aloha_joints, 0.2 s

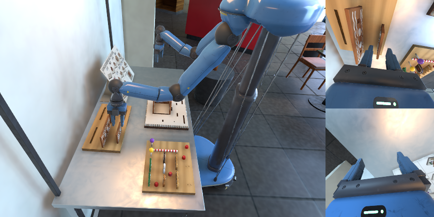R joints 4 28 88 0 -115 -4, 584 -255 184, 0 0 -100, 0 100 0, 94. L joints 29 26 79 -10 -103 79, 512 497 124, -6 17 -98, -94 -34 0, 38. Torso joints 786. Base. Camera 58 1104 872, 24 -72 -65, -93 -37 7
[0.502, 0.453, 1.373, -0.181, -1.796, 1.372, 0.40, 0.078, 0.484, 1.527, 0.000, -2.009, -0.078, 1.00, 0.786, 0.000, 0.000, 0.000]

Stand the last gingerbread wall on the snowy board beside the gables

[0.503, 0.450, 1.362, -0.181, -1.781, 1.373, 0.40, 0.078, 0.484, 1.527, 0.000, -2.009, -0.078, 1.00, 0.786, 0.000, 0.000, 0.000]
